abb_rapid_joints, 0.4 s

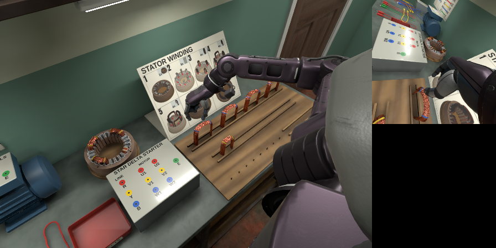R joints 120 105 -126 108 103 -54 -25, 363 -394 159, -6 12 -99, 90 44 0, 19, tips 12 17 104, 13 62 106, 5 37 62, -8 34 55, -18 33 50. Torso joints 687. Base. Camera 161 58 674, 32 -59 -74, -90 -43 -4
MoveAbsJ [120.0,104.6,-125.8,108.1,103.2,-54.3,-25.1], vmax, fine, tool0;
g_MoveTo 19.3;
Set_thumb [12.4,17.3,104.4];
Set_index [12.9,61.5,105.5];
Set_middle [5.2,36.8,62.3];
Set_ring [-8.3,33.6,55.2];
Set_little [-17.8,33.0,50.3];
Set_torso [687.3];
Set_base [0.0,0.0,0.0];

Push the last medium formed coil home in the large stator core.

MoveAbsJ [120.3,102.2,-126.6,103.1,112.7,-61.6,-43.7], vmax, fine, tool0;
g_MoveTo 19.5;
Set_thumb [12.6,17.1,104.4];
Set_index [12.8,61.6,105.5];
Set_middle [5.1,36.7,61.4];
Set_ring [-9.0,33.6,55.2];
Set_little [-17.4,33.1,49.9];
